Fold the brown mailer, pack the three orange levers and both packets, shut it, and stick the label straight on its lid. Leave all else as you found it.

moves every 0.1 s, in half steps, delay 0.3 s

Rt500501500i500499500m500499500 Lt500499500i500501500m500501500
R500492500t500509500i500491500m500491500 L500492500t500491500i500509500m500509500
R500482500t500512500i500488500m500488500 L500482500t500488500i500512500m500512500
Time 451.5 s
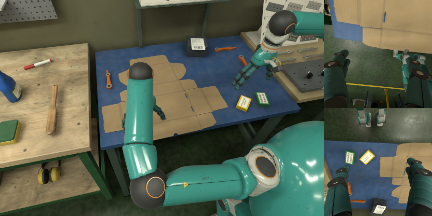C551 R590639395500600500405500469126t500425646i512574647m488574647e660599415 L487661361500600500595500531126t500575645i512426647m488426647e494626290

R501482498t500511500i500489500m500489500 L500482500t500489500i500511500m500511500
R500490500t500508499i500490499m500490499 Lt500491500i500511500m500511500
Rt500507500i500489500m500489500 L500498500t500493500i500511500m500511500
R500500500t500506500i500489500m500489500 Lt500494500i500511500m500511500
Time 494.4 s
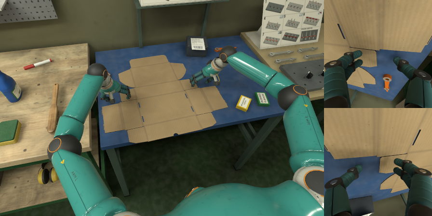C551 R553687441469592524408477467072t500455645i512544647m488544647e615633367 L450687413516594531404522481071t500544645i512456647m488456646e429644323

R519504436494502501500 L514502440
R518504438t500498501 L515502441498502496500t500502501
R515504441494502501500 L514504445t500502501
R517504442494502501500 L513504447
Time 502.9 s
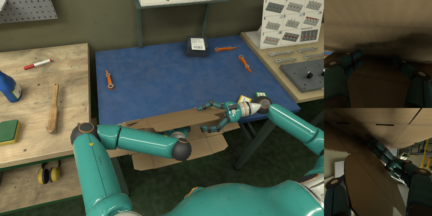C551 R545672373404526492513515402071t500456646i512544647m488544647e658667330 L515689376497559581401510488072t500545646i512455647m488456646e444642333

R495494519i500499500m500499500
R487478550t500508500i500494500m500494500
R478470574496502499500t500518498i500487499m500486499
R478472581490504500500t500527495i500480497m500479497e455486559
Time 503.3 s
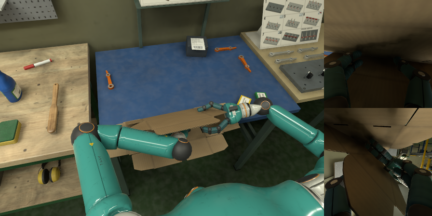C551 R546672372404527491513515402072t500455646i512544647m488544647e657668330 L515689376496559581401510488072t500545646i512455646m488456646e444642333

R480478573478508499500t500498500i500501500m500501500e461482551
R481482561461514498500t500488501m500507501e470478542 Li500499501
R481484554450518497500t500480502
R480488553445520496500i500505500 Lt500498500
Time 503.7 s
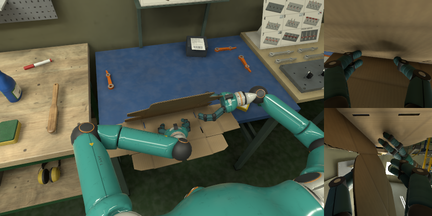C551 R541666387404526491512510401038t500474643i512530645m488529645e648666341 L515689376496559581401510488072t500545646i512455646m488456646e444642333

R479492554445522496500t500494500
R480500555445522496500t500499500
R512502550457516497500e491480515 L490502500488500499500
R568502540478508499500t500503500e520482493 L474474498477498497500
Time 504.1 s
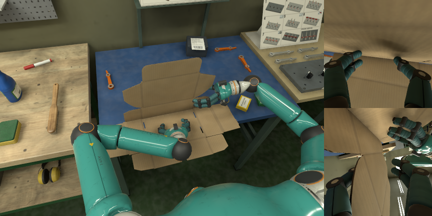C551 R537663398404527494499473404066t500456645i512540647m488539647e642661349 L515689376497559581401510489072t500545645i512456647m488456646e444642333

R605494525490506493500t500504500e547470475 L458462496464496498500
R609486506487512480500e560446471 L449472494451496498500t500502500i500501499
R587478489477518467500e562418472 L442492493444496497500i500501499
R554476473470524457500 L441500495442496496500
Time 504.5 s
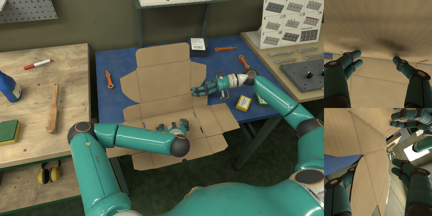C551 R544663408404528496489450414066t500456645i512540646m488539647e645657349 L511685376497567574401510486071t500543645i512454647m488456646e438636331

R529472462467528452500 L441498498441494495500i500501500
R516476457464532452500 L441500495440494496500
R502484451463536456500 L446504494442496496500
R484496445464540462500 L454512495451496495500
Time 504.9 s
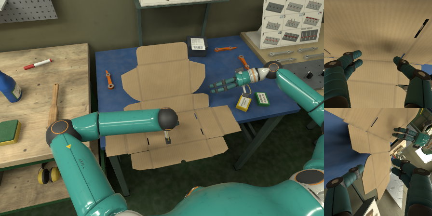C551 R561659405414551503463442428064t500459645i512540646m488539647e656637343 L499684374497591542402506480072t500545645i512455646m488456646e430628325

R466506439464546468500 L468520496466498499500
R453514433468550470500 L484526498483498502500
R446520429468554473500 L496530499
R442522428470554474500 L500532500499500502500
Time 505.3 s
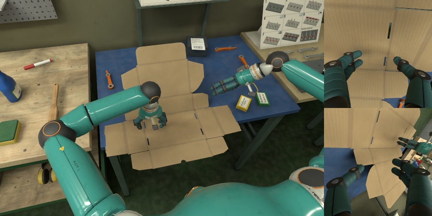C551 R560657394435576507429443458064t500459645i512540646m488539647e655625344 L488685372500600504403501475072t500545645i512456647m488456646e430628325

R443522426471556478500 L500526500
R446524429475560483500 Lm500498501
R454528429481564488500 Li500498501
R456530429489566494500e435488536 Lm500497501
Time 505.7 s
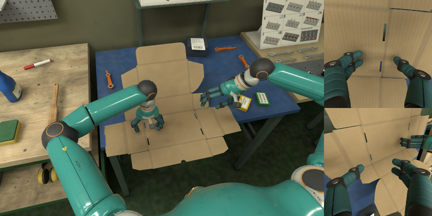C551 R551660380453588510412453496064t500459645i512540646m488539647e647623351 L487689372500600500403500475071t500545645i512457646m488457646e430630325

R459530428495566496500e431490538 Li500497501m500496501
R462528428497566498500
R464532429497568500500 Li500496502
R465532430497568500500 Lt500501500m500495501
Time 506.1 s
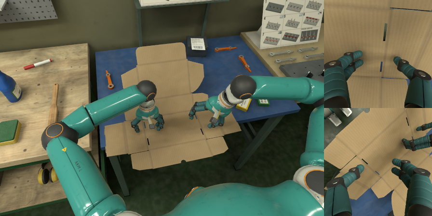C551 R540667363469593518419464547064t500459645i512540646m488539647e630621361 L488689372501600501403501475070t500545645i512457646m488458646e430630325

R470544434498568499500 Lm500495501
R478558437498568499500 Li500496502m500495502
R485562453502552501500e399526503 Lt500502501m500494502
R493554477508526503500e438508498 Li500495502
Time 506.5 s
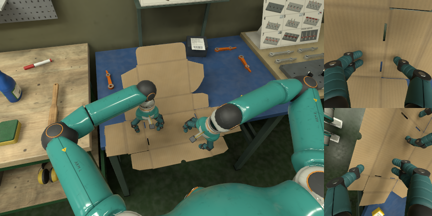C551 R533674347481594529451466580064t500459645i512540646m488539647e604623369 L487689372501600501403501475070t500545645i512457646m488457646e430630325

R500548493514508505500e465504496
R502546497515502504500e473518499 Lm500494501
R498534509515500504500e481520498 Lt500502500m500493501
R492516530515500504500e497506500
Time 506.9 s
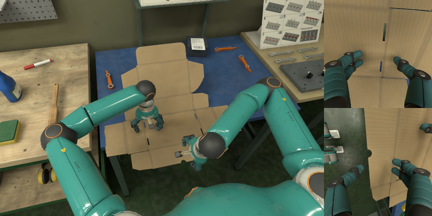C551 R530685339491593536476463590064t500459645i512540646m488539647e590626369 L487689372501600501403501475071t500545646i512457647m488457647e430630325

R489500547516500505500 Li500494501m500493500
R488494551516500505500
R491484538512498504500 Lm500492500
R495468519506500502500
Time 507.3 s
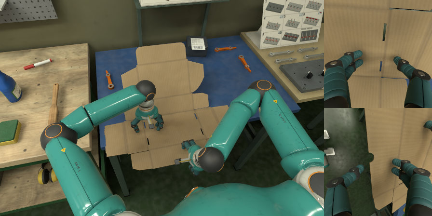C551 R529691342488587548479451584064t500459645i512540646m488539647e587628369 L487689372501600501403501475072t500546646i512457647m488457647e430630324

R496454512t500506500
R495450514t500508501 Lt500498500i500500501m500501500
R493452520500500500500t500509501 Lt500493500i500504500m500506500
R492454527496500499500t500510500 Lt500488499i500508500m500510500
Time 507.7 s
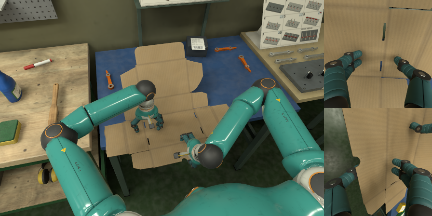C551 R528687348486583553479445581069t500453645i512540646m488539647e589624369 L487689372501600501403501475074t500546646i512456647m488453647e430630324

R489458534493502500500t500510500e530464498 Lt500486499i500509500m500511500
R487464540490502497500 Lt500489499i500507500m500510500
R486472545487500497500t500508500 Lt500496500i500503500m500507500
R485478549487500497500 Lt500502500i500501500m500505500
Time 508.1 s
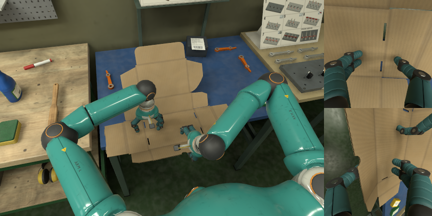C551 R528678350486584552478446581066t500456646i512540646m488539647e592619369 L488689372501600501403501475072t500545646i512458646m488454647e430630325

R485486552487500497500t500508499 Lt500503500i500500501m500504500
R485494552487500497500 Lt500505500m500503500
R484500553488500499500 Lt500505501i500499501
R485508552488500499500 Lt500506501i500498501m500502501
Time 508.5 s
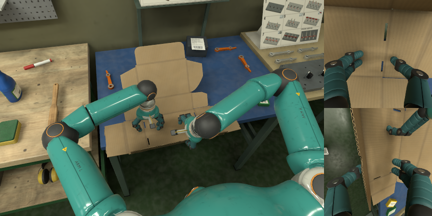C551 R525672360489589544477454586064t500459646i512540646m488539647e599615368 L488689372501600501403501475063t500537645i512459646m488455646e430630325

R485514549488500499500
R486522547488500499500t500507499
R488520536491500498500 Li500498501
R493512520 Lm500502501
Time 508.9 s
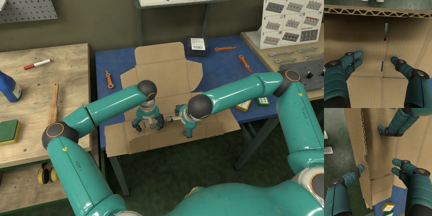C551 R523674370491593536477463590063t500459646i512540646m488539647e600618368 L488689372501600501403501475064t500539645i512459646m488455646e430630325

Lt500505501
hold
Lt500505500
R501494488504500501500t500510500i500492500m500492500 Lm500501500
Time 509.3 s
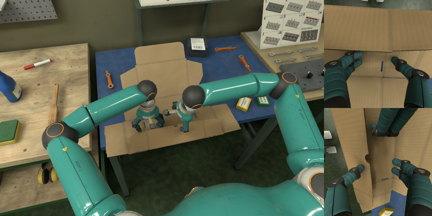C551 R521677375492595531476468592063t500460645i512540646m488539647e600620369 L488689372501600501403501475066t500539645i512459646m488455646e430630325

R508480460512502504500t500503500i500498500m500498500
R516474437518502506500t500511498i500491499m500491498
R520482425521500506500t500515497i500489498m500489498 Li500498501
R534498433516500505500t500509499i500493499m500493499
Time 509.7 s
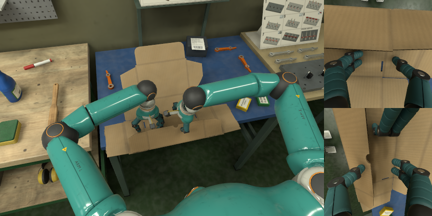C551 R522675371491594534477465591055t500464645i512536646m488536647e600618369 L488689372501600501403501475068t500541645i512458646m488455646e430630325

R554512453511498506500t500504500i500497500
R571522476497496508500t500502501i500497501m500497501
R577528499477492513500t500503500i500496500m500496500
R577532511467490517500t500504500i500495500m500495500
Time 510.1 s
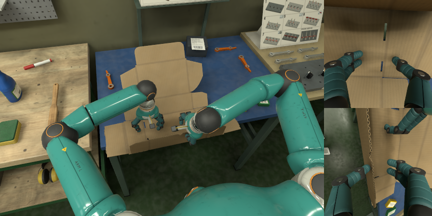C551 R528673358488588545478453586037t500474644i512528645m488528645e600616368 L488689372501600501403501475068t500541645i512458646m488454646e430630325

R577532514463488519500t500496501i500501501m500501501
R577532514461486518500m500503501
R576532516461486518500
R575530520468490516500
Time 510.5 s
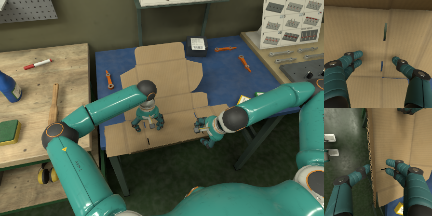C551 R546680358474593525477468592031t500476644i512525646m488524646e634622359 L488689372501600501403501475068t500541645i512458646m488454646e430630325

R575528520479494511500
R559522528490496507500
R530512543496496502500
R501500551501490498500
